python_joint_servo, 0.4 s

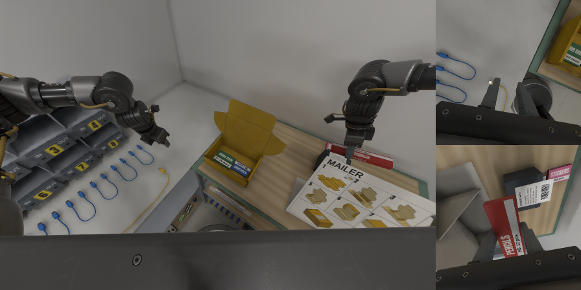R joints 117 49 -141 101 -82 8 80, 427 -527 233, -24 -33 -91, 81 -59 0, 45. L joints 93 39 -101 118 -73 -13 -38, 500 227 206, 21 -9 -97, -43 -91 0, 32. Torso joints 827. Base. Head -1 54. Camera 123 -1 712, 58 -1 -81, -2 -100 0
right.servo_j([2.035, 0.858, -2.456, 1.768, -1.429, 0.132, 1.393])
right.gripper.move(0.045)
left.servo_j([1.628, 0.684, -1.766, 2.060, -1.274, -0.220, -0.659])
left.gripper.move(0.032)
torso.move(0.827)
base.move(0.000, 0.000, 0.000)
head.move(-0.020, 0.951)

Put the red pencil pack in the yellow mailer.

right.servo_j([2.073, 0.601, -2.477, 1.771, -1.411, 0.318, 1.554])
right.gripper.move(0.039)
left.servo_j([1.626, 0.686, -1.766, 2.060, -1.273, -0.221, -0.661])
